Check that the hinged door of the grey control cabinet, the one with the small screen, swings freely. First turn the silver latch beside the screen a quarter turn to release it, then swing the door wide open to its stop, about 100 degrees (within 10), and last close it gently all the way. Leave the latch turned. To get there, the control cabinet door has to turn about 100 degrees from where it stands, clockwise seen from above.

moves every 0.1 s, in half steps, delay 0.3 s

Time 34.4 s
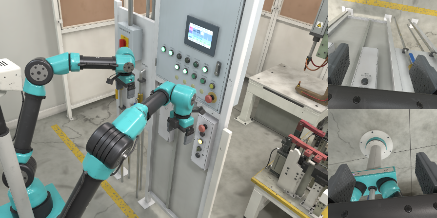C534 R530695487500600500564500423094 L463694568500600500436500577094

hold
R502500499
R502502496 L500500500502500499500
R502504490500502500500 L503500500503500497500
R503504485 L504498499503500495497
R505506478500504500500 L507496496505500493500
R505508472500506500500 L510494497506500492500
R506510469500506500500 L517494496507502489500
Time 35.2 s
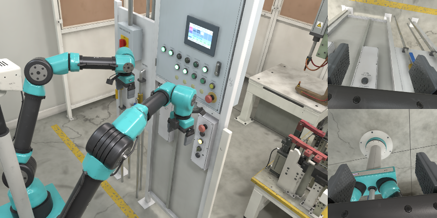C534 R531695486500600500563500422094 L464694568501600502436500577093

R505510465500506500500 L520490493508502488497
R508510462500506500500 L524488491510500487500
R509512458500506500500 L528488490511500485500
R511514454500506500500 L531486490513502484500
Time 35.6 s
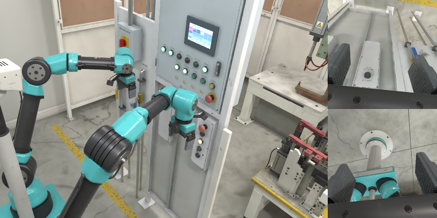C534 R532697481500600500560500420094 L466693568508600506437500577091

R510514453500508500500 L535484489513502481497
R511516451500508500500 L538482486513500481500
R510514450500508500500 L540482485513500481500
R510516450500508500500 L544480484515502480500
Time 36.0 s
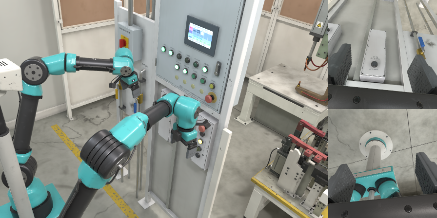C534 R534700470500600500556500417094 L473690565520597515437501578085

R509514448500508500500 L544478484516502479496
R510514450500508500500 L546478483518502477500
R510512450500508500500 L548476483518500477500
R510512453498508501500 L550476482516500476500
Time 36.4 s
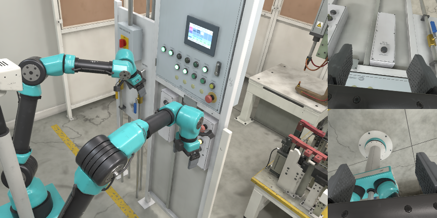C534 R536703459500600500551500414094 L482686562534591525438501579081

R508512454497508500500 L550474479516502476497
R508512460499508498500 L549474480518502477500
R508512460500506500500 L551474480518502477500
R507512465500506500500 L551472480518502475500
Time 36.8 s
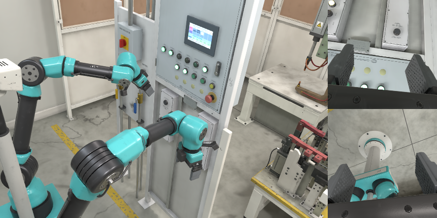C534 R538706448500600500545500411094 L493680558549580536439502579078

R507510468500506500500 L551472480518502475497
R505508472500504500500 L550474482518502477500
R505508475500504500500 L552474478518502477500
R503506485 L550472479516502476500
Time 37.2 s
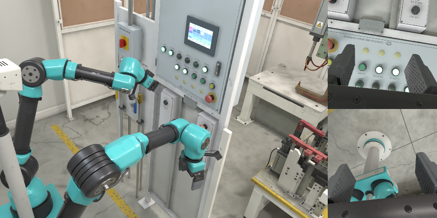C534 R540709441500600500541500409094 L503675554560566544440502580078

R502502490 L549472480516502476497
R502500493 L547474482518502477500
L547474482518502477500
L546476483516500479500
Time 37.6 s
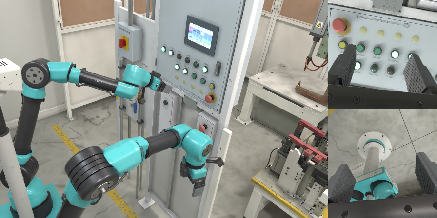C534 R541710435500600500538500408094 L516668549572546552441501581072

L546476483516500479497
L541476484515502480500
L540476485513502481500
L537478485513502481500
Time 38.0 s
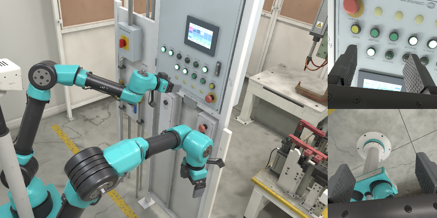C534 R541710435500600500538500408094 L525663545578529555442501581072

L537480485512502483497
L531480487511502485500
L530482486511500485500
L525484487510500487500
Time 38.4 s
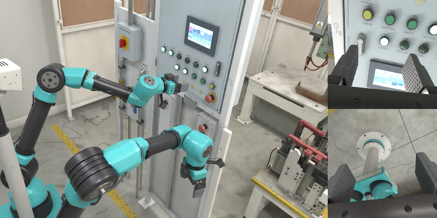C534 R541711435500600500538500408094 L534658541581512557443500582069

L522488489508502491497
L518490490508502491500
L515492493506500492500
L510492497503500495500
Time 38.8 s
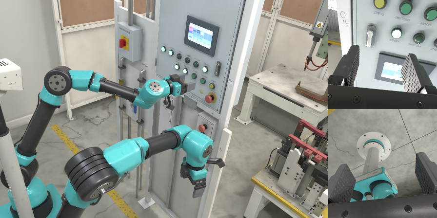C534 R541710435500600500538500408094 L540654538582499557443500582066

L509494498502500496500
hold
L502500499500500500497
L500500500500500500497
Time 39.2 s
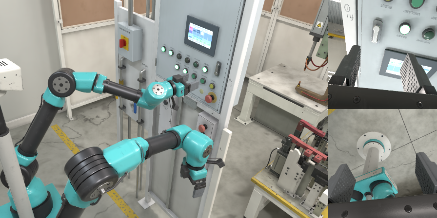C534 R541710435500600500538500408094 L544652537582492556444500583063

hold
hold
hold
L503500500
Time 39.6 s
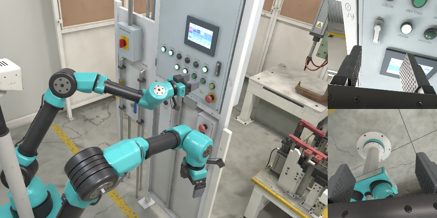C534 R541710435500600500538500408094 L544652536582491556444500583060

L507498502500500500496
L512496505502498499500
L518494509502496499497
L523494512
L526492512502496499500
L528490515502494499500
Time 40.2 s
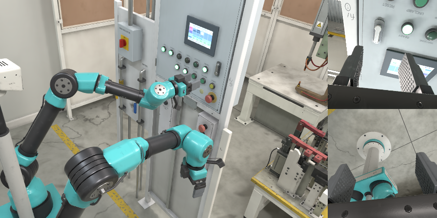C534 R541710435500600500538500408094 L546651537582490557443500582053

L534490513500496497495
L533488514500496497500
L534490516502494499500
L533490514502494499497
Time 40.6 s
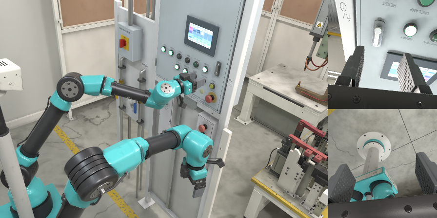C534 R541710435500600500538500408094 L552650540580490559440499580053

L533490514500494497495
L530488514502494496500
L527490514503496497497
L523492512502496499500
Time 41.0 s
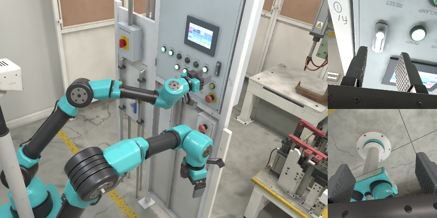C534 R541710435500600500538500408094 L560647544577488563437500578043

L520494509
L514496504
L508498504502498499500
hold
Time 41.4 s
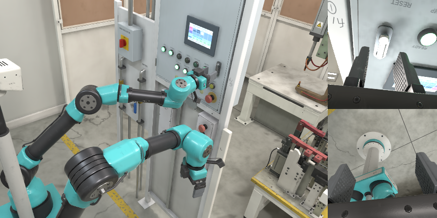C534 R541710435500600500538500408094 L565645546575486565435500576040

L503500500500500500497
hold
hold
hold
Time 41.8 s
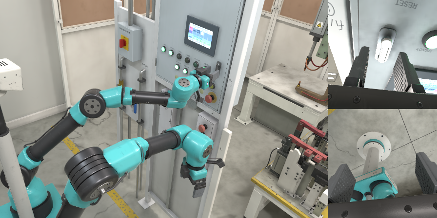C534 R541710435500600500538500408094 L568644547574486566434500575040

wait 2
L501502502
L503504503498500501497
L504504505
L504504505498500501500
L505506506497500503500
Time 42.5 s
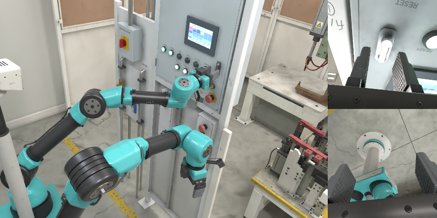C534 R541710435500600500538500408094 L568645547574486566434500575037

L506506508498500504500
L508506506498500504500
L506506508497500503497
L507508505497500503500
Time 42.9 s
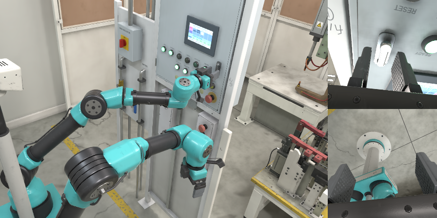C534 R541710435500600500538500408094 L569646549575488566434500575034

L506508508
L506506508498500501500
L506506508497500503500
L507506505497500503500
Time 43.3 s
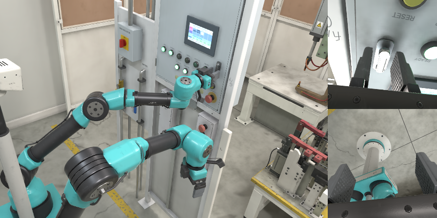C534 R541710435500600500538500408094 L570647550575491566434500575031

L505504503500500503496
L503504503498500501500
L501502502
hold
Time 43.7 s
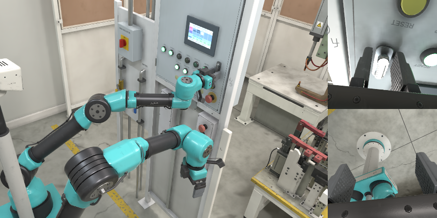C534 R541710435500600500538500408094 L572648551575493566434500575031

hold
hold
hold
L500500500500500500473
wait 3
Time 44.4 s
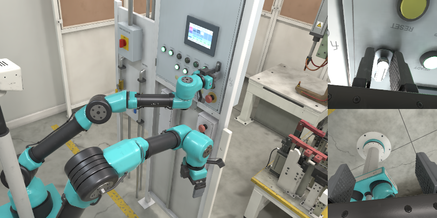C534 R541710435500600500538500408094 L572649552575494566434500575027

L502500499
R500500500
hold
hold
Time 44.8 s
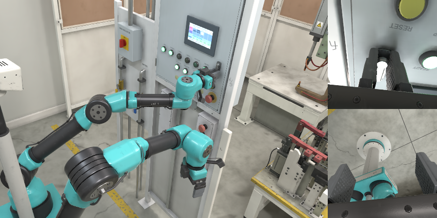C534 R541710435500600500538500408094 L572649552575494566434500575017

L502500499501500502500
L502500499503500503500
L500500500504500505500
L500500500507500505500
L498500501507500505500
L498500501507500505500
L498500504508500506500
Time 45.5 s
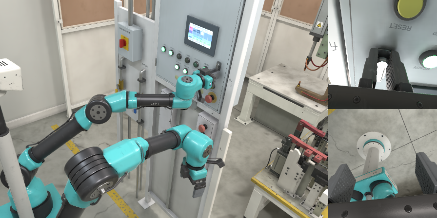C534 R541710435500600500538500408094 L572649552575495566434498575017

L498500504509500508500
L498500504509500508500
L498500504509500508500
L498500504511500509500
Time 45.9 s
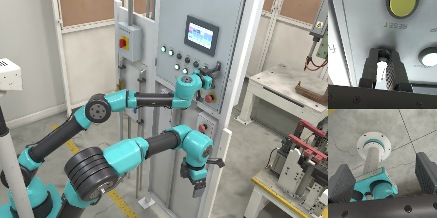C534 R541710435500600500538500408094 L571649553575494566434491574017

L497500505512500511500
L497498505514500514500
L495498507518500516500
L495496507520500517500
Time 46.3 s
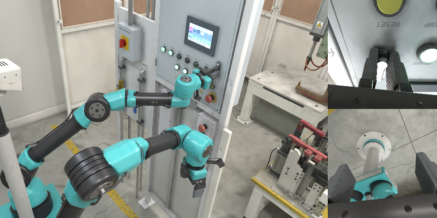C534 R541710435500600500538500408094 L571649554575494565435479573017

L494496508521500519500
L494494508522500520500
L494494508522500520500
L494494508522500520500
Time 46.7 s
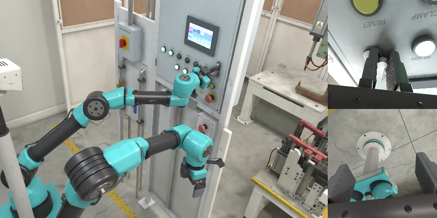C534 R541710435500600500538500408094 L569648555576495565439460568017

L494492508524502519500
L495492507523502518500
L495492507521500519500
L495490507522500520500
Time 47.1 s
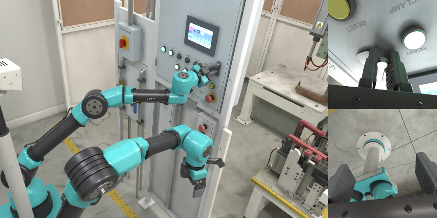C534 R541710435500600500538500408094 L568647557577495564447439560017

L495490507522500520500
L497490505523500518500
L497488505523500518500
L497488505523500518500
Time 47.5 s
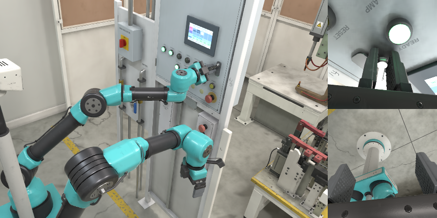C534 R541710435500600500538500408094 L567646558578497563457424549017

L498488504523500518500
L498488504521500519500
L498488501523500518500
L498488501521500516500
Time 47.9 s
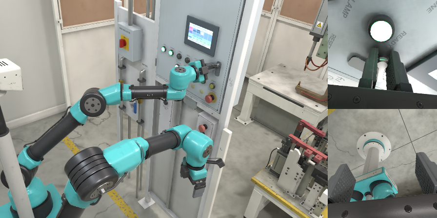C534 R541710435500600500538500408094 L566643559578498562471410533017

L500488500521500516500
L500488500520500517500
L500490500517500514500
L500490500515500511500
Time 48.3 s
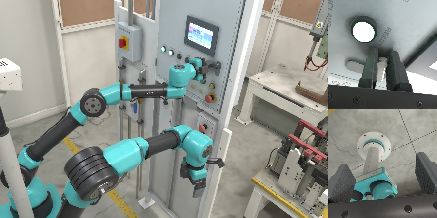C534 R541710435500600500538500408094 L565642560579499562483403519017

L502492499513500510500
L502492499511500507500
L502494499507500505500
L502494499505500503500
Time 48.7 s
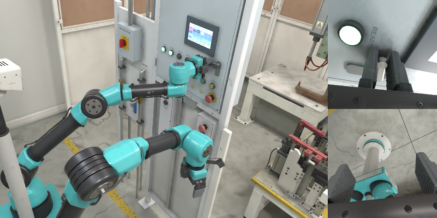C534 R541710435500600500538500408094 L565640560579500562496400505017

L502496499504500502500
L502496499503500500500
hold
hold
